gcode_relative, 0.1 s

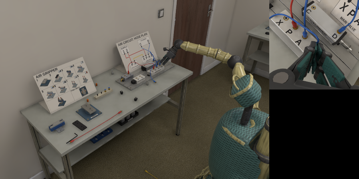R 985 -322 913, 45 29 -84, 53 -85 -1, 2. Base. Camera -335 1255 2029, 60 -56 -57, -68 -73 0

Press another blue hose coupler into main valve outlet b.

G91 G1 X0.0 Y0.0 Z0.0 A0.0 B0.0 C0.0 S0.0
